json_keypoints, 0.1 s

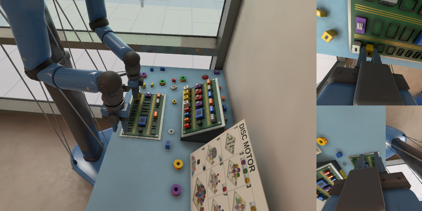R 255 -277 167, 0 0 -100, -100 1 0, 30. L 248 42 51, 0 1 -100, -1 -100 -1, 19. Base. Camera 452 -717 761, -8 69 -72, 99 10 0
{"right": {"points": [255.4, -276.5, 287.4, 280.4, -276.9, 167.4, 230.4, -276.6, 167.4]}, "left": {"points": [247.7, 40.9, 171.3, 247.4, 22.5, 51.2, 247.7, 61.5, 51.5]}, "base": [0.0, 0.0, 0.000]}

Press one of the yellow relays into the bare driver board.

{"right": {"points": [255.7, -276.1, 287.7, 280.5, -276.6, 167.7, 230.5, -276.3, 167.8]}, "left": {"points": [247.9, 39.9, 168.1, 247.6, 31.0, 48.0, 247.8, 51.0, 48.2]}, "base": [0.1, 0.1, 0.000]}
